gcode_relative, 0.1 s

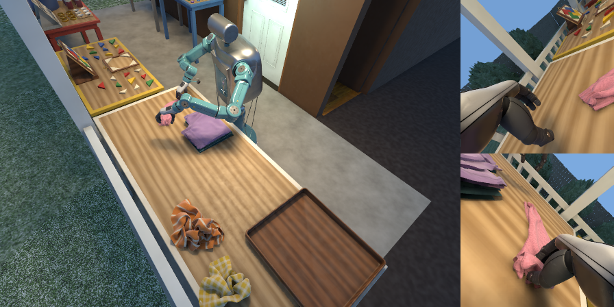R 448 -45 817, 3 1 -100, 96 27 3, 8, tips 15 35 124, 21 58 126, 4 57 125. L 654 269 932, 19 -8 -98, -90 39 -20, 54, tips 15 -12 125, 21 -81 125, 4 -81 125. Base. Camera 820 1421 1970, -31 -56 -77, -90 44 4

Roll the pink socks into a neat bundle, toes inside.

T1 G91 G1 X0.8 Y-0.1 Z4.2 A0.0 B0.0 C0.0 S0.0
T1 M100 (thumb) 0.0 1.2 0.0
T1 M100 (index) 0.1 1.2 -0.2
T1 M100 (middle) 0.0 -1.2 0.1
T2 G91 G1 X0.0 Y0.0 Z0.0 A0.0 B0.0 C0.0 S54.7
